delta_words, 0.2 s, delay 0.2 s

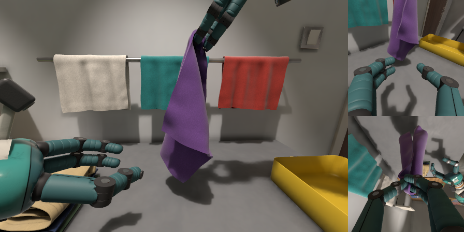R 58 -67 303, -52 82 23, -16 17 -97, 0, tips 0 -6 143, 12 4 144, -12 10 146. L -77 121 184, 67 34 66, 70 0 -71, 45, tips 0 31 145, 12 -31 146, -12 -30 147. Base. Head -3 15. Camera 1082, 0 26 97, 100 0 0

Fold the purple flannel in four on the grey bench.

R right 3 down 4 away 3 tipaway 1 ccw 14 tipright 2t500506497i500498499m500493497 L right 0 open 1t500500500i500500500m500500500 B500500500
